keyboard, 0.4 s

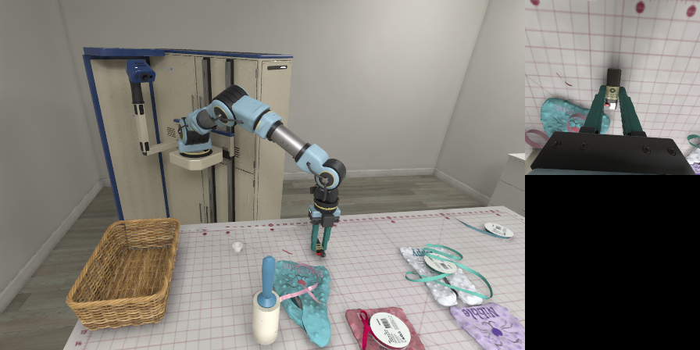R 192 543 667, -1 100 1, 99 0 12, 23. Camera 1482, 1 42 91, 100 -3 0

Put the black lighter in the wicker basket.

> a30 r74 s5 x23
